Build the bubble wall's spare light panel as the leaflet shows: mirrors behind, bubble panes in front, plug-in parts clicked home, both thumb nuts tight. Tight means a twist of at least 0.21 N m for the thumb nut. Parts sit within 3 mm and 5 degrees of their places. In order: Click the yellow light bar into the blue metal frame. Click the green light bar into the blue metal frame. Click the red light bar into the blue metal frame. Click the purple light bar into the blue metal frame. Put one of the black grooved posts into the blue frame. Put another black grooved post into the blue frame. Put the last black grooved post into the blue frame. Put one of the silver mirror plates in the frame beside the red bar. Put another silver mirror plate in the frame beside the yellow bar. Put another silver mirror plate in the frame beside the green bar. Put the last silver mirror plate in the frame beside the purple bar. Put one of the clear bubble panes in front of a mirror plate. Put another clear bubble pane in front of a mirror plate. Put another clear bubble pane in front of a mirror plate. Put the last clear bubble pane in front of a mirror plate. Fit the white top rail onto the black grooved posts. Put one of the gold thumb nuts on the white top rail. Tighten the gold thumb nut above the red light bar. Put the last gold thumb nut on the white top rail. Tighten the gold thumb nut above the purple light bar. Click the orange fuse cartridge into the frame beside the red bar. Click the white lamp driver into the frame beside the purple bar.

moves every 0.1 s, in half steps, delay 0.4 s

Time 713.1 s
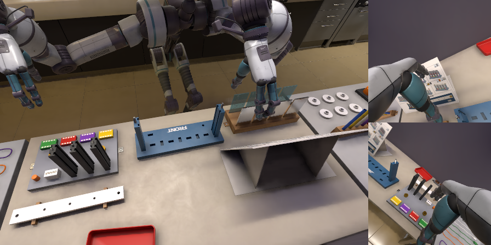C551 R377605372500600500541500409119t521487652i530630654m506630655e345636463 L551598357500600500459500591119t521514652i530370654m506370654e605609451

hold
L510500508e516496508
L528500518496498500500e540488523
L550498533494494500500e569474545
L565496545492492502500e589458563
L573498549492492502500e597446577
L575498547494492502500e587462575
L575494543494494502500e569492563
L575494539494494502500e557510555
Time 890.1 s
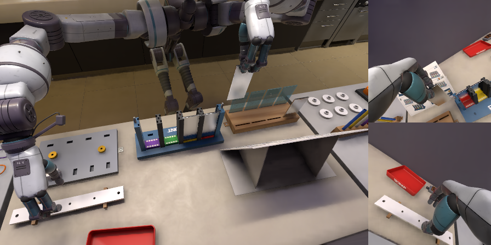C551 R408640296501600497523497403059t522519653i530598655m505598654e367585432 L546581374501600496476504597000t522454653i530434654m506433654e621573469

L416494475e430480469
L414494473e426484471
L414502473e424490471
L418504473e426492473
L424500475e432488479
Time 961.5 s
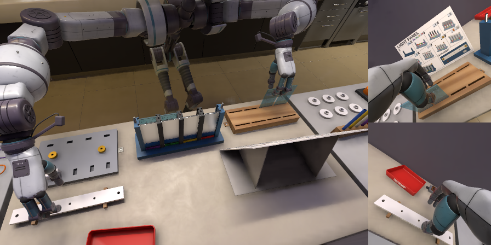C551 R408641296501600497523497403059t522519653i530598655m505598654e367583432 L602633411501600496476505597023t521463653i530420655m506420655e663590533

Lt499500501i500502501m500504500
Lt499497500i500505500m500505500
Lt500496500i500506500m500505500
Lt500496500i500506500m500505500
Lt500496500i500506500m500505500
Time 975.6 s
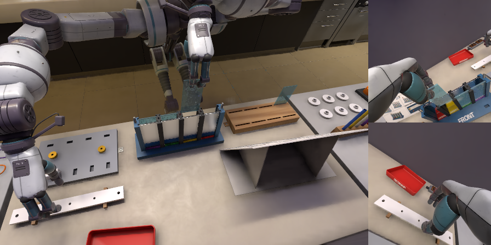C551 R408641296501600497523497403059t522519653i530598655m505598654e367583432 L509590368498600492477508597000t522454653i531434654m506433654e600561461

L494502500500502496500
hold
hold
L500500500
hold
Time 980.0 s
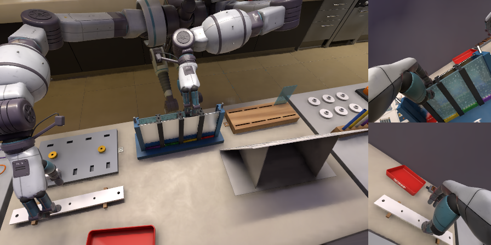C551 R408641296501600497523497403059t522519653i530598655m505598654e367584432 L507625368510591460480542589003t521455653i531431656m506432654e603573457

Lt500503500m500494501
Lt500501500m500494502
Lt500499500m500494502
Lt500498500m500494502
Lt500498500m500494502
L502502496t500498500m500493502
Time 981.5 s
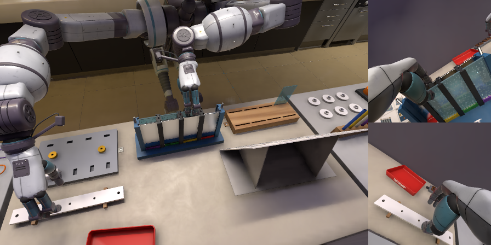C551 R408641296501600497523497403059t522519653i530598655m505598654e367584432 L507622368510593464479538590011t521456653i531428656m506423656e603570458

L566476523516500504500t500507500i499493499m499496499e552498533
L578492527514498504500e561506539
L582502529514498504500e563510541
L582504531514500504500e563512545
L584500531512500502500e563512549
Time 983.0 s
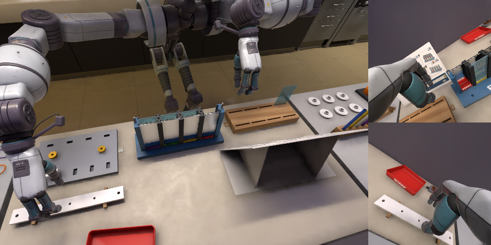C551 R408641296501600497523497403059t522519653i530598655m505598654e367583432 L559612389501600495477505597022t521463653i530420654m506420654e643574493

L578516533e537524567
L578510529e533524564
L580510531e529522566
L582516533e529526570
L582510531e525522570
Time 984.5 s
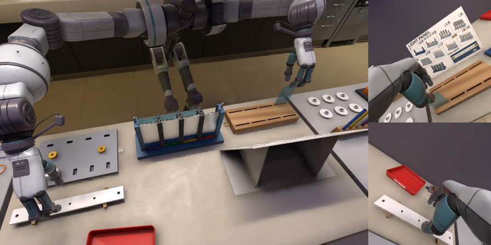C551 R408641296501600497523497403059t522519653i530598655m505598654e367583432 L621626415501600495477505597022t521463653i530420654m506420654e666594545

L498510502
hold
L498502500
hold
hold
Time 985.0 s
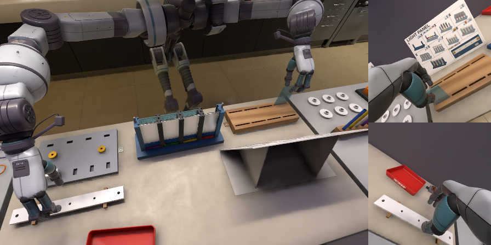C551 R408641296501600497523497403059t522519653i530598655m505598654e367583432 L622633415501600496477505597022t521463653i530420654m506420654e666597546

L500500500
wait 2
Lt500497500i500502500m500503500
L502500500i500504500m500504500
Lt501500500i500499500m501500500
Lt500496499i500502499m500501499
Lt500500501i500501500m500501500
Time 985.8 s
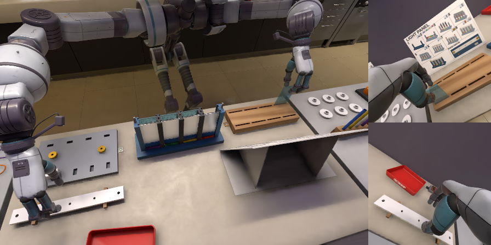C551 R408641296501600497523497403059t522519653i530598655m505598654e367583432 L622633415501600496477505597021t521463653i530421654m506421654e666597546

Lt500499500i500501500m500501500
Lt501494499i500503500m500502500
Lt500499500i500500501m500501500
Lt500498500i500503500m500504500
Lt499498501i500504501m500504501
Li500505500m500504500
Lt500496500i500505500m500505500
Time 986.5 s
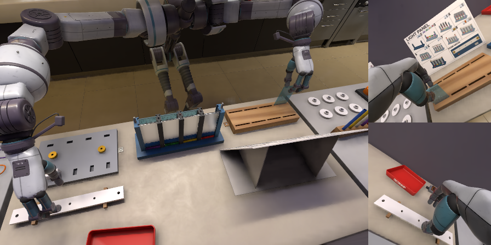C551 R408641296501600497523497403059t522519653i530598655m505598654e367583432 L622633415501600496477505597014t522459653i530424654m506424654e666597546

Lt500495500i500507500m500505500
Lt500495500m500505500
Lt500497499i500502499m500501499
Lt501492497i500504497m500502498
Lt501486495i500507496m500503498
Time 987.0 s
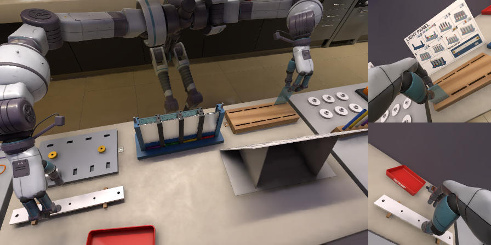C551 R408641296501600497523497403059t522519653i530598655m505598654e367583432 L622633415501600496477505597004t521454653i530430655m506430655e666597546

Lt501486495i500509496m500504498
Lm500505498
hold
Lm501505498
hold
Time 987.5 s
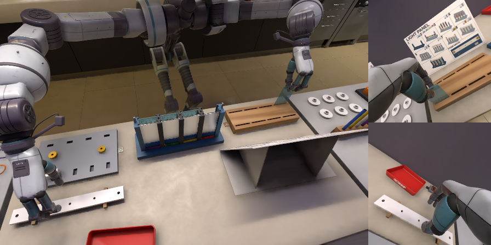C551 R408641296501600497523497403059t522519653i530598655m505598654e367583432 L622634415501600496477505597000t521452653i530432654m506431654e666597546

hold
L500494500
L500488500
L500480500
L500474500
L502464500e496482496
L502454500e496476496
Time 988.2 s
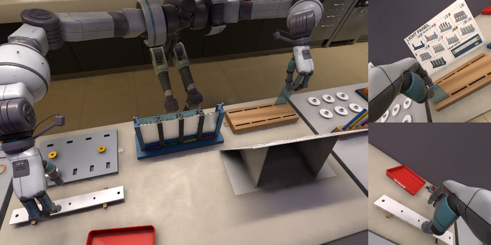C551 R408641296501600497523497403059t522519653i530598655m505598654e367583432 L622632415501600496477505597000t522452653i530432654m506432654e666597546

L502438498
L502424498
L502418500
L502408498e492464486
L500412500e490460484
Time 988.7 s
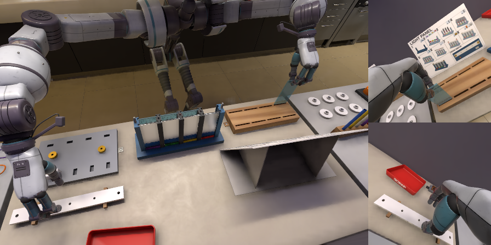C551 R408640296501600497523497403059t522519653i530598655m505598654e367583432 L623621415501600495477505597000t522452653i530432654m506432654e666592545

L496416500e490464482
L482426496e488466474
L464436490e484464466
L446446483e483462458
L432458479e481464452
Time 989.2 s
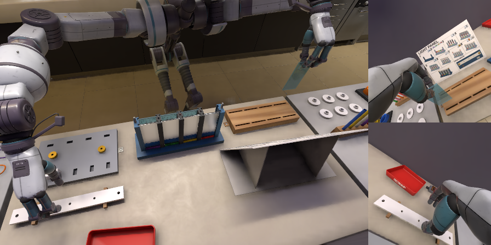C551 R408641296501600497523497403059t522519653i530598655m505598654e367583432 L623598415501600495477505597000t521452653i530432654m506432654e664584541

L422468473e479472440
L418478467e477490426
L417486461
L417498461500500502500
L416496463498500502500
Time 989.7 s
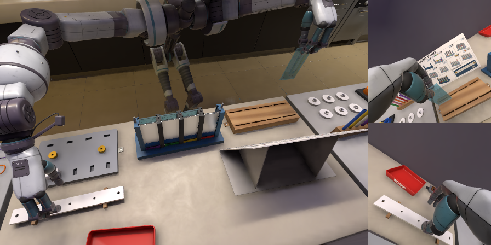C551 R408641296501600497523497403059t522519653i530598655m505598654e367583432 L608584411501600496477505597000t521452653i530432654m506432654e659575529

L420498463e467478442
L423498461498500502500e465476444
L425500459e463480443
L425498461498500502500e461482443
L422498463e459482443
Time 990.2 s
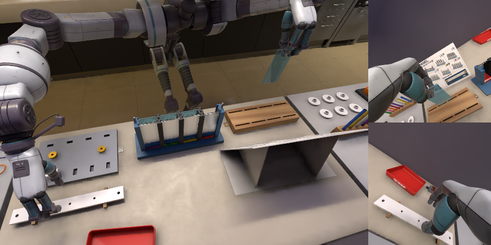C551 R408641296501600497523497403059t522519653i530598655m505598654e367583432 L585582400500600495476505597000t522452653i530432654m506432654e650570510

L418496463e455480443
L416500463498500502500t502487495i499508497m500506497e453482443
L420502463e453486447
L424502465498500502500e453486451
L422502463e449488449
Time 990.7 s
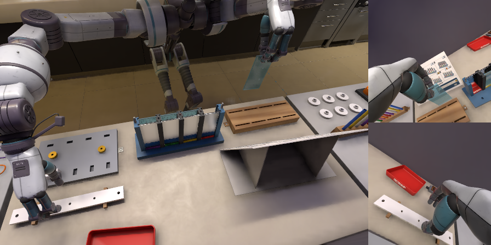C551 R408641296501600497523497403059t522519653i530598655m505598654e367583432 L566582390499600494476505597000t521452653i530432654m506432654e641566497

L421500461496500502500e443488447
L425502461e443490451
L430504465e447492457
L444510475e458496467
L458518483e472502476
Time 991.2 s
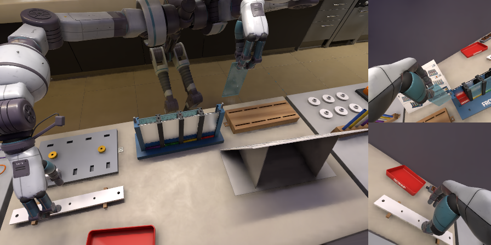C551 R408641296501600497523497403059t522519653i530598655m505598654e367583432 L542582379497600493476506597000t522452653i529432654m506432654e624560479

L474518492
L486514498
L494510500
L498506500
L500504502
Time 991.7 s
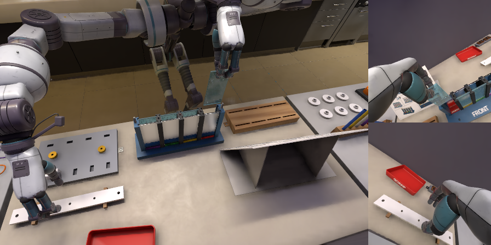C551 R408641296501600497523497403059t522519653i530598655m505598654e367583432 L528585372497600493476507597000t522452653i529432654m506432654e614560470

hold
hold
L500500500
hold
hold
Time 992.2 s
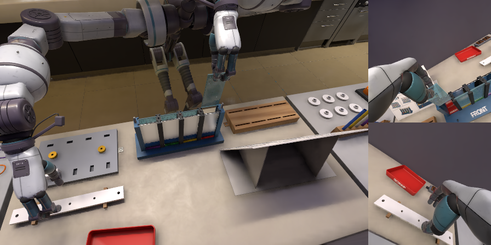C551 R408641296501600497523497403059t522519653i530598655m505598654e367583432 L528587372497600492476507597000t522452653i529432654m506432654e614560470

hold
L500504500500504500500
L500506502498508500500
L502508502
L502508500500502502500
L502506500
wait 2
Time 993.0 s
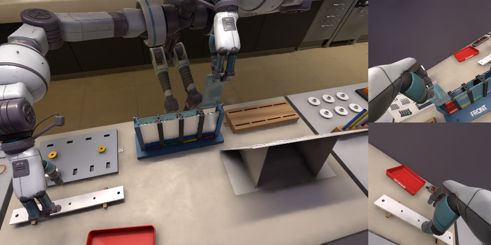C551 R408641296501600497523497403059t522519653i530598655m505598654e367583432 L527588373497600492479508598000t522452653i529432654m506432654e615562470

L500500500
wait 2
L502500502
L504498502
L506498502
L504498502
L502502502
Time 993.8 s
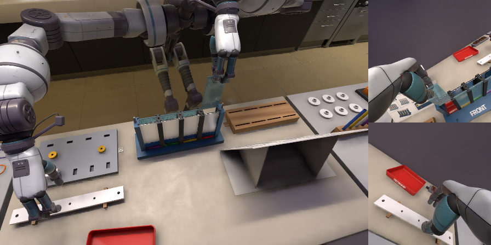C551 R408641296501600497523497403059t522519653i530598655m505598654e367583432 L528589372496600492480507598000t522452653i529432654m506432654e616563470

L500504500
L498504498500500498500
L496504498500500496500
L492506498502500496500
L492508498502500494500
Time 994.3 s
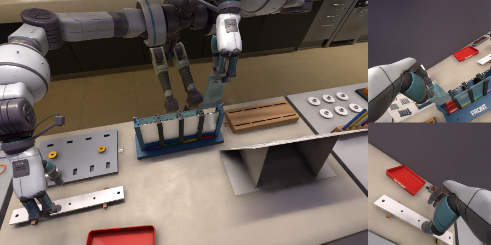C551 R408641296501600497523497403059t522519653i530598655m505598654e367583432 L529589373496600492480507598000t522452653i529432654m506432654e617563471

L492506496500500494500
L494504498500500496500
L496504500502500496500
L498502500
L498500500
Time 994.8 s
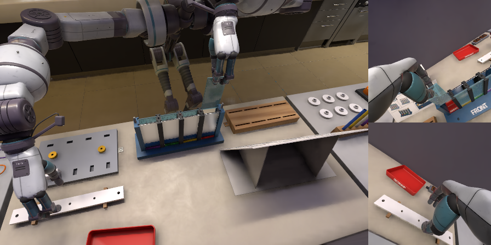C551 R408641296501600497523497403059t522519653i530598655m505598654e367583432 L528591373499600493480507598000t522452653i529432654m506432654e615563469

Lt501487496
hold
hold
L500504500
L500512500e502500502
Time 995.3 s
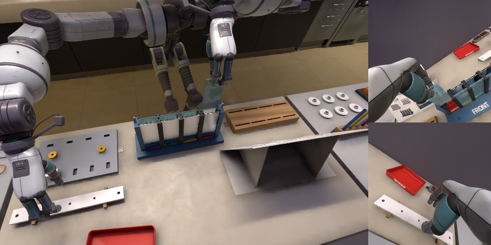C551 R408641296501600497523497403059t522519653i530598655m505598654e367583432 L527592372502600493480507598000t522452653i529432654m506432654e613562468

L502526500e506504502
L502536500
L500540498498500498500
L500540498
L498540502494500498500
L500540504490500498500
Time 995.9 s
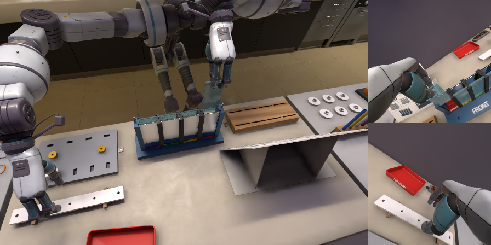C551 R408641296501600497523497403059t522519653i530598655m505598654e367583432 L527596372502600493480507598000t522452653i529432654m506432654e614562468

L500536504486500496500e514510506
L500536504482500496500e514508508
L502538506482500496500
L502538504482500496500
L502538502480500494500
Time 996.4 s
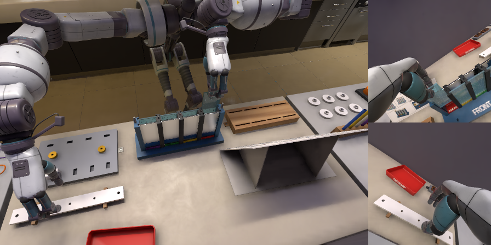C551 R408641296501600497523497403059t522519653i530598655m505598654e367583432 L526607372504599486480515597000t522452653i529432654m506432654e617568468

L502540502480500494500
L502538504482500496500e510516500
L502534506484500498500
L502528504488500498500
L502524500
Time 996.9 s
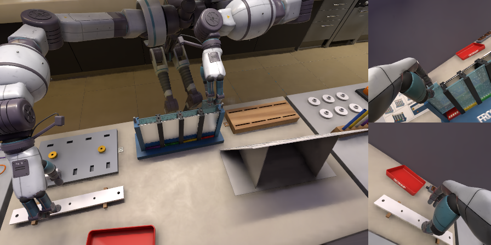C551 R408641296501600497523497403059t522519653i530598655m505598654e367584432 L526616373509595470482531593000t522452653i529431654m506432654e619571468

L502518498496498498500
L502512498
L502508500t500488496i500510497
L502506500500500500500
L502506500
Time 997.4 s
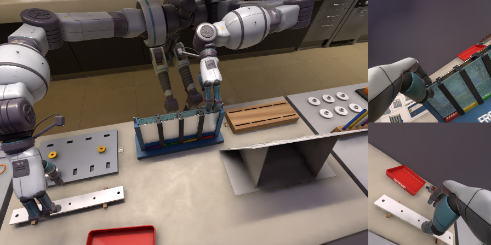C551 R408641296501600497523497403059t522519653i530598655m505598654e367583432 L526623373510591461483540590000t522452653i529431655m506431655e621576468

L502504498
hold
hold
hold
hold
